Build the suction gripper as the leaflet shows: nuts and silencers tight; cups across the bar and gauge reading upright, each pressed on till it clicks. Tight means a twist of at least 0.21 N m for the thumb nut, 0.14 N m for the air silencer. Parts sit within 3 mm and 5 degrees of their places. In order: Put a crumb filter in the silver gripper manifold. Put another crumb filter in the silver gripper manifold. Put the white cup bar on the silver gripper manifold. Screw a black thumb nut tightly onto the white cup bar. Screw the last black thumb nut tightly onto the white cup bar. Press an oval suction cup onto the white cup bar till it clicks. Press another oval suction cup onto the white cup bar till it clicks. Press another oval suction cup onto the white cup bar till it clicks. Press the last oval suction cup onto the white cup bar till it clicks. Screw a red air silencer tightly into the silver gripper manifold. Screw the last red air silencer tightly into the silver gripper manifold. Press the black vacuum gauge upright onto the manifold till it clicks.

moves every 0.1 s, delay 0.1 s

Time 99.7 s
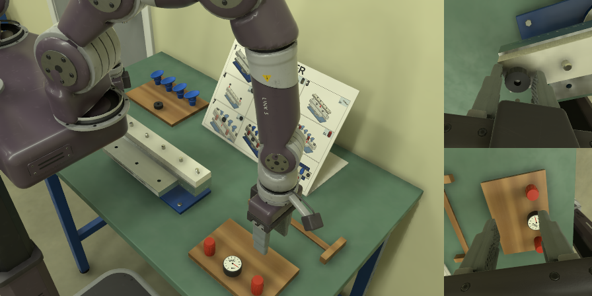C541 R524670376500600500430500428050e504546383 L428679490500600501542501409039e425552489

L499499500500448500500
L498500500500448500500
Re499500500 L499500500500448499500e498500499
L499499500500448499500
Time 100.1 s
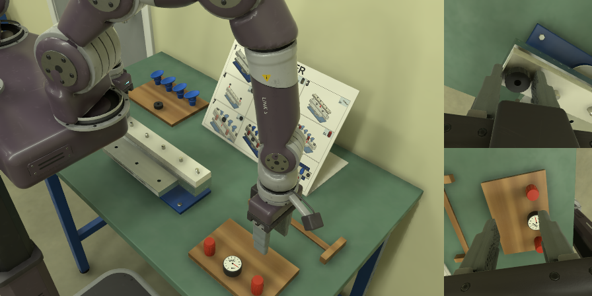C541 R524670376500600500430500428050e503546383 L428679490500600501597501474039e425552489

L499499500500447500500
L499499500500447500500e498500499
L499499500500448499500e499500500
L498500500500448500500
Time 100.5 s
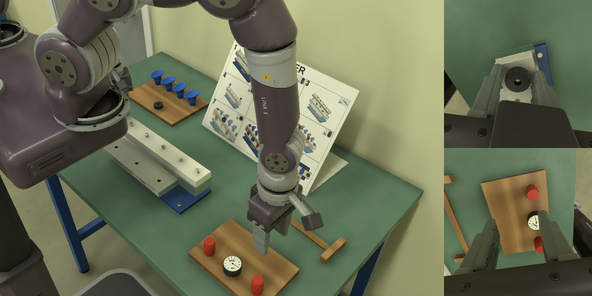C541 R524670376500600500430500428050e503546383 L428679490500600500586500551039e424552489

L499500500500448500500e499501500
L499500500500448500500e500500500
L499499500500449500500
L499499500500456499500
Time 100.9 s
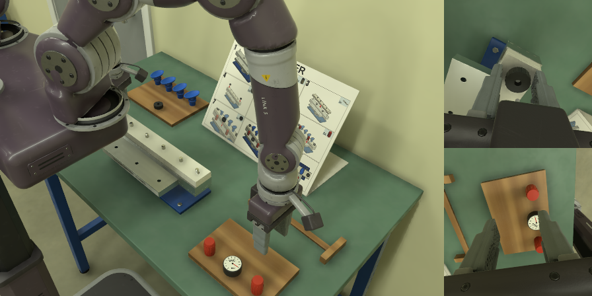C541 R524670376500600500430500428050e503546383 L428679490499600500534501594039e424552489

L499499500500467499500
L499499500500482500500
L499499500500494500500
L499500500
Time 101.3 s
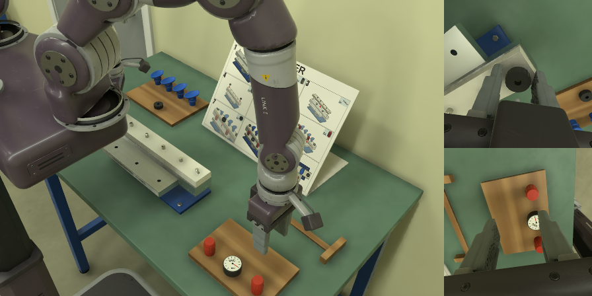C541 R524670376500600500430500428050e503546383 L428679490500600500494500600039e422552488

hold
L499500500500500500496
hold
L498499500500500500496
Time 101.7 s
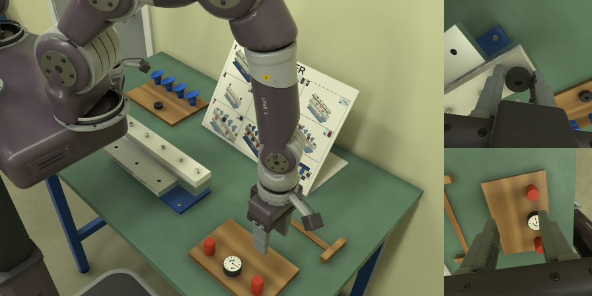C541 R524670376500600500430500428050e503546383 L428679490499600500494500600035e422552488

hold
L499500500500500499496
hold
L499500500500500500496
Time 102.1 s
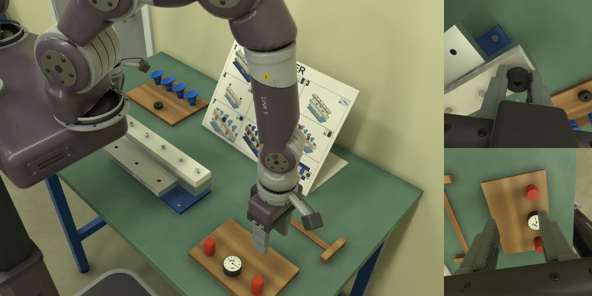C541 R524670377500600500430500428050e503546383 L428679490500600500494500600028e422552488

hold
hold
hold
Re499500500 L499499500500513500500e505500502
Re498500500 L499500500500527500500e511499504
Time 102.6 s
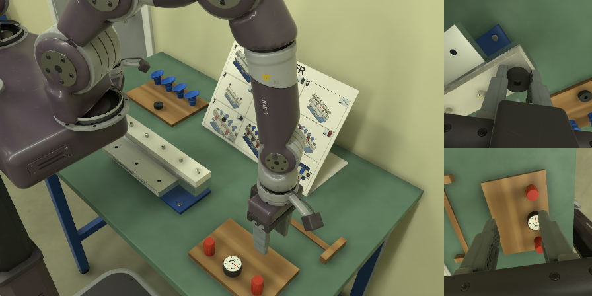C541 R524670376500600500430500428050e503546383 L428679490500600500494500600028e422552488

L499500500500538500500
L499500499500547500500
L499500499500550500500
L499499499500549500500
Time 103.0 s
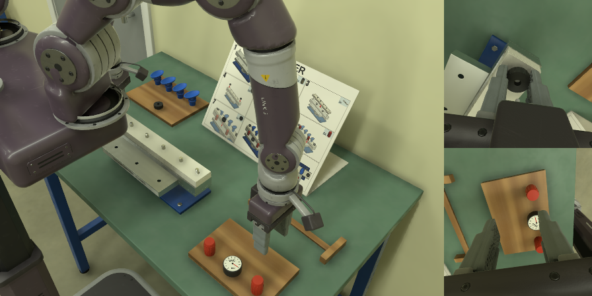C541 R524670376500600500430500428050e503546383 L428679490500600500546500589028e425552489

L499499499500543500500
L499499500500533500500
L499499500500519500500
hold
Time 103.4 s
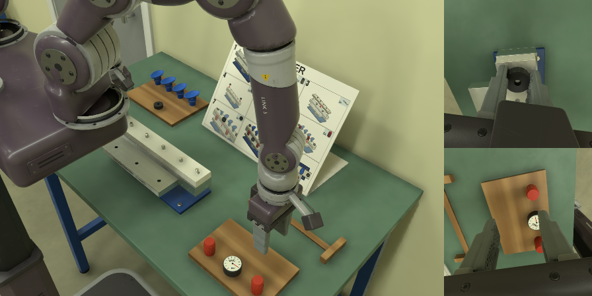C541 R524670377500600500430500428050e503546383 L428679490500600500589500545028e425552489

hold
hold
L499499500500513500500
L498499500500527500500
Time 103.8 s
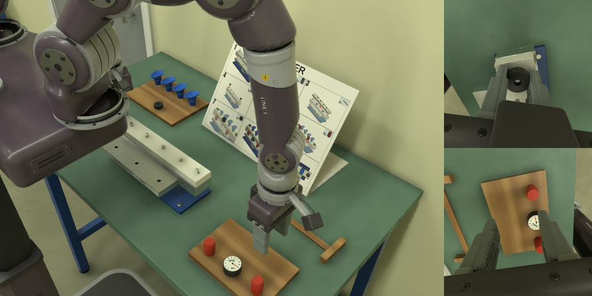C541 R524670376500600500430500428050e503546383 L428679490500600500592500540028e425552489

L498499500500538500500
L498499500500546500500
L498499500500550501500
L498499500500549501500
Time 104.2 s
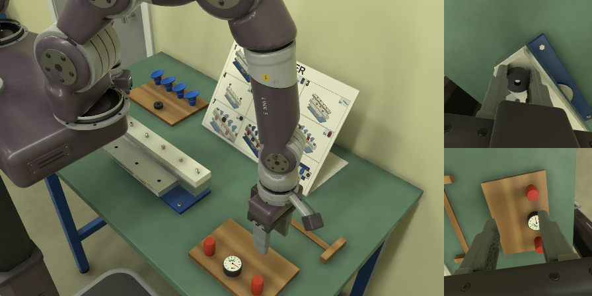C541 R524670376500600500430500428050e503546383 L428679490500600501599500487028e426552489

L498499499500542500500e499500499
L498499499500532500500
L498499499500518500500
L498499499500506500500
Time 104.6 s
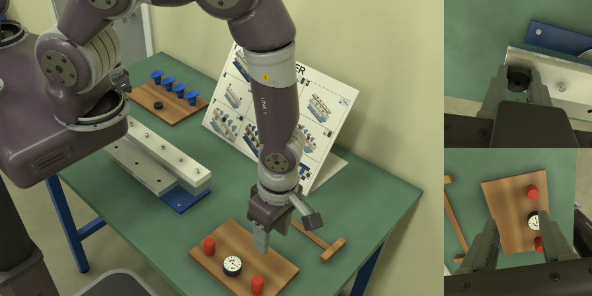C541 R524670377500600500430500428050e502546383 L428679490500600501573500432028e426552489

hold
hold
L498500500500512500500
L498500500500526500500
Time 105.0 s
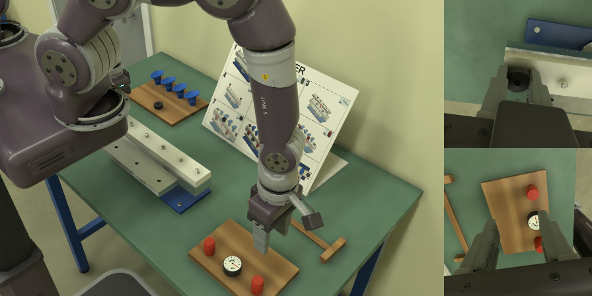C541 R524670377500600500430500428050e502546383 L428679490500600501567500426028e426552489

L498500500500538500500
L498500500500546500500
L498500500500550500500
L499500500500549500500
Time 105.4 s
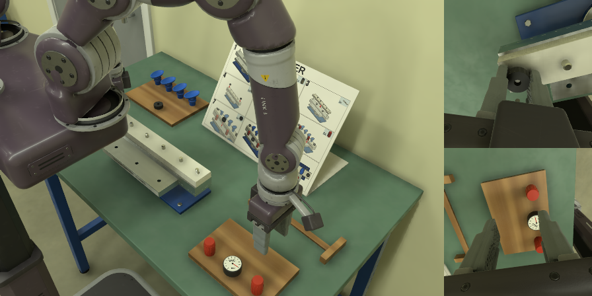C541 R524670376500600500430500428050e502546383 L428679490500600500522500403028e426552490

L498500500500542500500
L498500500500532500500
L498500500500518500500
hold
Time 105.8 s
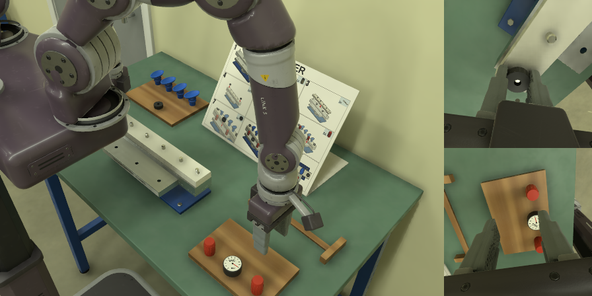C541 R524670376500600500430500428050e502546383 L428679490501600500461500408028e426552490

hold
L498500500500513500500
L499500500500527500500
L499500500500538500500
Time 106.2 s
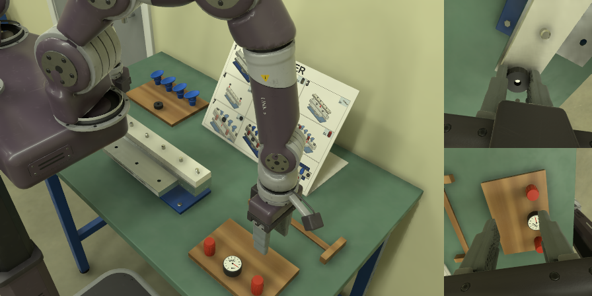C541 R524670376500600500430500428050e502546383 L428679490501600500449500414028e426552490

L499500501500546500500
L499500500500550500500e501500500
L499500500500549500500
L499500500500542500500
